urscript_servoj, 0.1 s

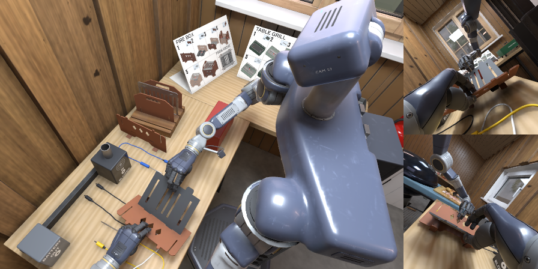R joints 74 43 -127 109 97 -16 -64, 335 48 974, 17 59 -79, 29 74 61, 16, tips 15 29 125, 24 60 126, 6 60 125, -10 41 62, -22 40 56. L joints 51 45 -71 37 119 -114 -121, 389 211 920, -22 -70 -68, 21 64 -74, 0, tips 14 -40 124, 23 -53 125, 6 -54 125, -10 -43 56, -22 -41 51. Torso joints 690. Base. Camera 210 400 1793, 9 -60 -80, -97 -25 8
servoj([1.2877, 0.7467, -2.2235, 1.9010, 1.6875, -0.2728, -1.1186]) # right
rq_move(214) # right
set_thumb([0.015, 0.029, 0.125]) # right
set_index([0.024, 0.060, 0.126]) # right
set_middle([0.006, 0.060, 0.125]) # right
set_ring([-0.010, 0.041, 0.062]) # right
set_little([-0.022, 0.040, 0.056]) # right
servoj([0.8884, 0.7850, -1.2437, 0.6519, 2.0729, -1.9822, -2.1137]) # left
rq_move(255) # left
set_thumb([0.014, -0.040, 0.124]) # left
set_index([0.023, -0.053, 0.125]) # left
set_middle([0.006, -0.054, 0.125]) # left
set_ring([-0.010, -0.043, 0.056]) # left
set_little([-0.022, -0.041, 0.051]) # left
set_torso([0.690])
set_base([0.000, 0.000, 0.0000])

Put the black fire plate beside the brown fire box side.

servoj([1.3262, 0.8020, -2.2184, 1.9610, 1.6986, -0.2929, -1.0911]) # right
rq_move(224) # right
set_thumb([0.016, 0.033, 0.124]) # right
set_middle([0.006, 0.059, 0.125]) # right
set_ring([-0.010, 0.041, 0.064]) # right
set_little([-0.022, 0.040, 0.058]) # right
servoj([0.8923, 0.7847, -1.2447, 0.6584, 2.0716, -1.9808, -2.1108]) # left
set_thumb([0.017, -0.063, 0.114]) # left
set_index([0.021, -0.045, 0.122]) # left
set_middle([0.005, -0.047, 0.122]) # left
set_ring([-0.010, -0.044, 0.055]) # left
set_little([-0.021, -0.041, 0.051]) # left
